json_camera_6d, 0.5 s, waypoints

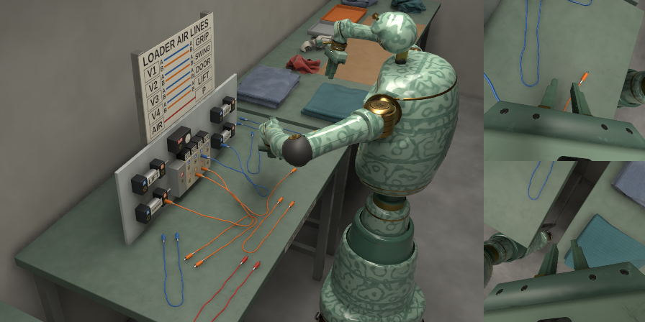R 385 -381 2333, -21 84 50, -32 -54 78, 26. L 131 -21 2030, 14 39 91, 96 16 -21, 26. Base. Camera 1234, 1 -82 -57
{"right": {"position": [0.385, -0.381, 2.333], "rotation": [-0.925, -0.003, -0.380, -0.318, -0.542, 0.778], "gripper": 0.026}, "left": {"position": [0.131, -0.021, 2.030], "rotation": [0.229, -0.906, 0.356, 0.964, 0.160, -0.214], "gripper": 0.026}, "base": [0.000, 0.000, 0.000]}

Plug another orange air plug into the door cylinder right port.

{"right": {"position": [0.385, -0.380, 2.333], "rotation": [-0.925, -0.003, -0.380, -0.318, -0.542, 0.778], "gripper": 0.026}, "left": {"position": [0.203, -0.007, 2.070], "rotation": [0.533, -0.825, 0.189, 0.762, 0.370, -0.531], "gripper": 0.026}, "base": [0.000, 0.000, 0.000]}
